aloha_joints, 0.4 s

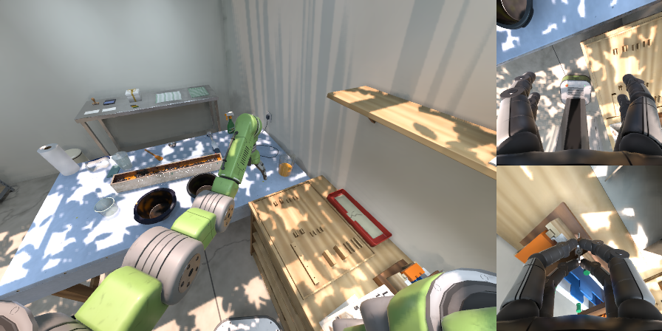R joints 99 5 50 53 128 138 -45, 11 -667 152, 0 1 -100, 27 96 0, 0, tips 19 -9 146, 18 7 145, -18 7 146, -18 -8 145. L joints -23 66 -12 63 110 159 -137, 635 -38 300, 0 0 -100, 0 -100 0, 126, tips 18 74 147, 18 -74 147, -18 -74 147, -18 74 147. Torso joints 848. Base. Camera 117 -9 849, 73 -4 -68, -6 -100 0
[-0.398, 1.157, -0.211, 1.094, 1.919, 2.783, -2.396, 1.00, 0.018, 0.074, 0.147, 0.018, -0.074, 0.147, -0.018, -0.074, 0.147, -0.018, 0.074, 0.147, 1.720, 0.082, 0.866, 0.928, 2.228, 2.401, -0.788, 0.00, 0.019, -0.009, 0.146, 0.018, 0.007, 0.145, -0.018, 0.007, 0.146, -0.018, -0.008, 0.145, 0.848, 0.000, 0.000, 0.000]

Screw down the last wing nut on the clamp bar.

[-0.397, 1.155, -0.211, 1.098, 1.914, 2.789, -2.401, 1.00, 0.018, 0.074, 0.147, 0.018, -0.074, 0.147, -0.018, -0.074, 0.147, -0.018, 0.074, 0.147, 1.724, 0.126, 0.751, 1.034, 2.178, 2.473, -0.132, 0.00, 0.019, -0.004, 0.144, 0.018, 0.003, 0.144, -0.018, 0.000, 0.143, -0.018, -0.003, 0.143, 0.848, 0.000, 0.000, 0.000]
